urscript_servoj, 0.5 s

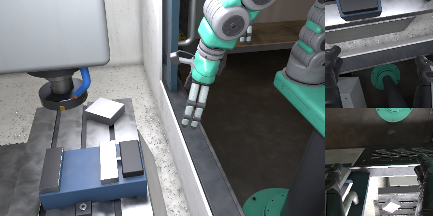R joints 3 -3 -1 29 3 25 -94, 385 -223 255, 1 0 -100, 0 100 0, 126, tips 0 -75 146, 12 74 147, -12 74 147. L joints -2 8 -1 20 11 21 77, 657 133 223, 22 -16 -96, -23 -97 11, 126, tips 0 75 145, 12 -74 147, -12 -74 147. Camera 837 711 639, -15 -80 -59, -98 19 0
servoj([0.0458, -0.0536, -0.0203, 0.4995, 0.0442, 0.4321, -1.6348]) # right
rq_move(0) # right
set_thumb([0.000, -0.075, 0.146]) # right
set_index([0.012, 0.074, 0.147]) # right
set_middle([-0.012, 0.074, 0.147]) # right
servoj([-0.0386, 0.1340, -0.0122, 0.3497, 0.1909, 0.3719, 1.3407]) # left
rq_move(0) # left
set_thumb([0.000, 0.075, 0.145]) # left
set_index([0.012, -0.074, 0.147]) # left
set_middle([-0.012, -0.074, 0.147]) # left

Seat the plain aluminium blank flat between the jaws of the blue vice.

servoj([0.0652, -0.0567, -0.0283, 0.5016, 0.0577, 0.4352, -1.6607]) # right
servoj([-0.1909, 0.1670, 0.0112, 0.3575, 0.2525, 0.2648, 1.2515]) # left
